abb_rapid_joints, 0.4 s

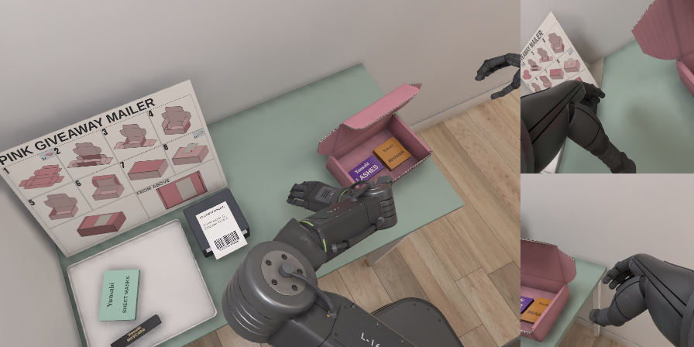R joints 60 74 -70 94 115 -33 8, 555 -311 971, 4 62 -78, 100 5 8, 42, tips 13 12 105, 18 67 105, 3 67 105, -10 67 102, -23 69 92. L joints 106 36 -129 120 50 -75 124, 488 166 908, 0 0 -100, -88 -47 0, 81, tips 13 16 101, 18 -95 101, 3 -95 103, -10 -95 99, -24 -93 82. Torso joints 729. Base. Camera 270 408 1738, 37 -18 -91, -44 -90 0
T_ROB_R: MoveAbsJ [59.6,74.5,-69.7,94.0,114.6,-32.7,7.6], vmax, fine, tool0;
T_ROB_R: g_MoveTo 42.0;
T_ROB_R: Set_thumb [12.9,12.1,104.7];
T_ROB_R: Set_index [18.0,66.5,105.0];
T_ROB_R: Set_middle [3.0,66.9,105.2];
T_ROB_R: Set_ring [-10.1,67.5,102.1];
T_ROB_R: Set_little [-23.1,69.1,92.1];
T_ROB_L: MoveAbsJ [105.6,35.9,-129.2,120.3,49.8,-75.0,124.4], vmax, fine, tool0;
T_ROB_L: g_MoveTo 80.6;
T_ROB_L: Set_thumb [13.1,15.9,100.6];
T_ROB_L: Set_index [17.7,-94.7,101.0];
T_ROB_L: Set_middle [3.4,-95.1,102.6];
T_ROB_L: Set_ring [-10.5,-95.3,98.8];
T_ROB_L: Set_little [-23.8,-93.0,82.3];
Set_torso [728.9];
Set_base [0.0,0.0,0.0];

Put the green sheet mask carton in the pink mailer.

T_ROB_R: MoveAbsJ [59.7,74.4,-69.8,93.9,114.6,-32.7,7.6], vmax, fine, tool0;
T_ROB_R: g_MoveTo 41.9;
T_ROB_R: Set_middle [2.9,67.6,105.9];
T_ROB_R: Set_ring [-10.1,67.7,102.1];
T_ROB_R: Set_little [-23.1,69.2,92.1];
T_ROB_L: MoveAbsJ [109.5,54.8,-134.5,121.4,46.2,-72.6,116.6], vmax, fine, tool0;
T_ROB_L: Set_thumb [13.2,16.1,100.5];
T_ROB_L: Set_index [17.7,-94.9,101.4];
T_ROB_L: Set_ring [-10.4,-95.0,98.9];
T_ROB_L: Set_little [-23.9,-93.1,82.3];
Set_base [0.0,0.1,0.0];
